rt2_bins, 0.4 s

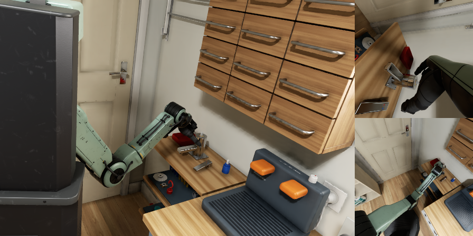R 548 -557 124, 5 -73 -68, 100 8 -2, 64, tips 19 -1 148, 20 112 150, 8 53 89, -13 48 80. Base. Camera -593 -187 701, 90 -21 -38, -16 -97 16

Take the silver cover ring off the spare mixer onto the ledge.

0 165 115 138 108 124 93 103 128 128 128 128 128 128 128 128 128 128 128 128 128 128 128
